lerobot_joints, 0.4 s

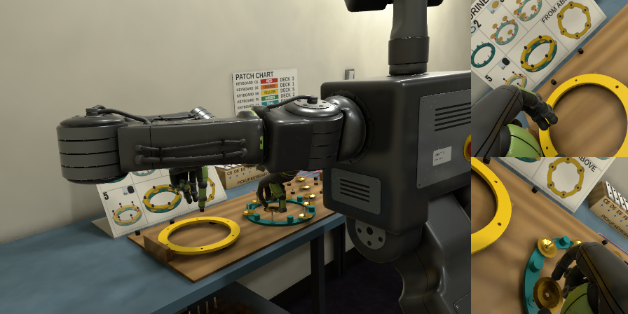R joints 83 12 -101 114 42 -91 105, 407 39 52, 1 -1 -100, 100 2 1, 23, tips 17 20 107, 17 73 108, 6 43 68, -10 41 60, -22 40 54. L joints 103 77 -104 137 57 -70 67, 402 268 141, 0 0 -100, -100 0 0, 37, tips 15 -21 124, 24 -73 125, 7 -73 125, -10 -40 66, -21 -39 60. Torso joints 399. Base. Camera -398 610 439, 84 -49 -22, -51 -86 -7
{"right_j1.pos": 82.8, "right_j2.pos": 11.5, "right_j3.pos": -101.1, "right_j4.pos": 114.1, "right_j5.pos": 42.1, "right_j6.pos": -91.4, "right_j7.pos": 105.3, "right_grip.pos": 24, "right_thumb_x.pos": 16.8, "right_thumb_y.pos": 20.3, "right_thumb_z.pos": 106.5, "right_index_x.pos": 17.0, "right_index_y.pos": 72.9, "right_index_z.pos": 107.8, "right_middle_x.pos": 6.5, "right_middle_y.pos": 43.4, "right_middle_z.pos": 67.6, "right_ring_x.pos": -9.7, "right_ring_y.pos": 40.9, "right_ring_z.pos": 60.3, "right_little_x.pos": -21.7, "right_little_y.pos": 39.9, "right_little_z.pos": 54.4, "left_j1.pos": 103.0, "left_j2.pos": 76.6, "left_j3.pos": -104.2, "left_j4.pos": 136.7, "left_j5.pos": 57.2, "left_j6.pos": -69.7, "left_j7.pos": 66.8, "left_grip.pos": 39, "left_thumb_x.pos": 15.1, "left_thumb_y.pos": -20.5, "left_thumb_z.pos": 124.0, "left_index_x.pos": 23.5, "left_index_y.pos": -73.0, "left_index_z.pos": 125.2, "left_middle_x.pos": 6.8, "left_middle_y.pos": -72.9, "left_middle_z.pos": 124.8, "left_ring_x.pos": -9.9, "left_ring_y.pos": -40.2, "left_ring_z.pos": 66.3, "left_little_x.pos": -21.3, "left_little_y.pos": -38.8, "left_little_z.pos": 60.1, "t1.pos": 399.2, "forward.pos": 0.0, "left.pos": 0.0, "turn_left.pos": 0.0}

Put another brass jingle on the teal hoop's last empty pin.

{"right_j1.pos": 81.0, "right_j2.pos": 11.4, "right_j3.pos": -102.5, "right_j4.pos": 113.1, "right_j5.pos": 39.9, "right_j6.pos": -90.4, "right_j7.pos": 105.7, "right_grip.pos": 9, "right_thumb_x.pos": 17.1, "right_thumb_y.pos": 24.2, "right_thumb_z.pos": 105.5, "right_index_x.pos": 17.6, "right_index_y.pos": 68.4, "right_index_z.pos": 106.5, "right_middle_x.pos": 6.5, "right_middle_y.pos": 43.4, "right_middle_z.pos": 67.5, "right_ring_x.pos": -9.7, "right_ring_y.pos": 41.0, "right_ring_z.pos": 60.2, "right_little_x.pos": -21.3, "right_little_y.pos": 40.1, "right_little_z.pos": 55.2, "left_j1.pos": 103.0, "left_j2.pos": 76.6, "left_j3.pos": -104.2, "left_j4.pos": 136.7, "left_j5.pos": 57.2, "left_j6.pos": -69.7, "left_j7.pos": 66.8, "left_grip.pos": 39, "left_thumb_x.pos": 15.2, "left_thumb_y.pos": -20.2, "left_thumb_z.pos": 124.0, "left_index_x.pos": 23.3, "left_index_y.pos": -73.1, "left_index_z.pos": 124.9, "left_middle_x.pos": 6.8, "left_middle_y.pos": -73.0, "left_middle_z.pos": 124.8, "left_ring_x.pos": -9.9, "left_ring_y.pos": -40.2, "left_ring_z.pos": 66.3, "left_little_x.pos": -21.1, "left_little_y.pos": -38.8, "left_little_z.pos": 60.2, "t1.pos": 399.2, "forward.pos": -0.2, "left.pos": 0.0, "turn_left.pos": 0.0}
